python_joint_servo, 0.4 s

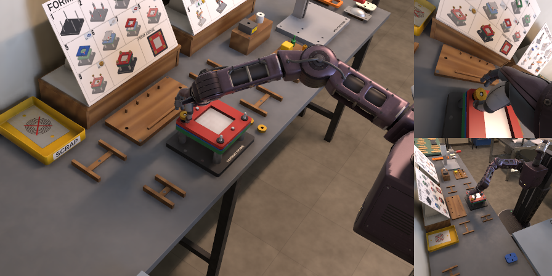R joints 105 4 -123 59 81 -69 93, 656 -35 116, 0 0 -100, 83 -55 0, 43, tips 12 22 105, 22 79 106, 7 75 105, -9 36 47, -18 35 43. Torso joints 568. Base. Camera 83 892 1080, 34 -64 -69, -82 -56 11
arm.servo_j([1.825, 0.063, -2.147, 1.033, 1.412, -1.207, 1.630])
arm.gripper.move(0.043)
arm.move_thumb(0.012, 0.022, 0.105)
arm.move_index(0.022, 0.079, 0.106)
arm.move_middle(0.007, 0.075, 0.105)
arm.move_ring(-0.009, 0.036, 0.047)
arm.move_little(-0.018, 0.035, 0.043)
torso.move(0.568)
base.move(0.000, 0.000, 0.000)

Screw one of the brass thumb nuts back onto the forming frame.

arm.servo_j([1.803, 0.055, -2.129, 0.977, 1.408, -1.155, 1.520])
arm.gripper.move(0.045)
arm.move_thumb(0.012, 0.023, 0.104)
arm.move_index(0.022, 0.081, 0.105)
arm.move_middle(0.007, 0.081, 0.104)
